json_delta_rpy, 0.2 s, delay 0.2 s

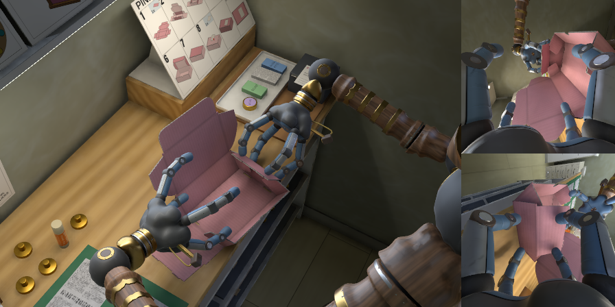R 545 -92 873, 14 82 -56, 76 27 59, 100, tips 0 -60 179, 60 0 179, 0 60 179, -59 0 179. L 578 121 946, -18 -98 -13, -68 22 -70, 177, tips 0 98 179, 99 0 179, 0 -99 179, -100 -1 179. Base. Camera 171 737 1983, 32 -56 -77, -85 -53 4

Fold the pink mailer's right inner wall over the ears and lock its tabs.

{"left": {"position": {"x": -0.1, "y": -0.2, "z": -1.9}, "rotation": {"roll": 0.4, "pitch": 0.4, "yaw": 0.4}, "grip": 0.83, "thumb": {"thumb_x": 0.0, "thumb_y": -7.6, "thumb_z": -0.6}, "index": {"index_x": -2.6, "index_y": 0.0, "index_z": 0.0}, "middle": {"middle_x": 0.0, "middle_y": 2.8, "middle_z": 0.0}, "ring": {"ring_x": 3.1, "ring_y": -0.5, "ring_z": -0.1}}}
